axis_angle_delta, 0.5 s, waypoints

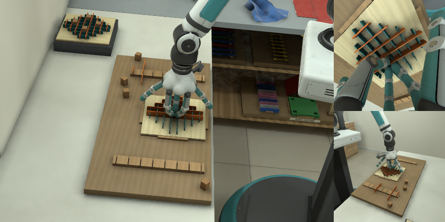R 505 203 63, 3 4 -100, -18 98 4, 9, tips 0 -12 146, 107 -34 135, 8 10 147, -9 10 147, -103 -34 137. Camera 292 1443 1068, 15 -77 -63, -97 -25 7

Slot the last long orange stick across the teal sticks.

position: -0.1 0.0 0.7; rotation: -0.12 0.12 -0.98 0.5; gripper: 0.9; thumb: 0.0 0.0 0.0; index: 0.6 -0.2 -0.5; middle: 0.0 0.1 -0.1; ring: 0.1 0.0 -0.1; little: -1.0 -0.3 -0.8
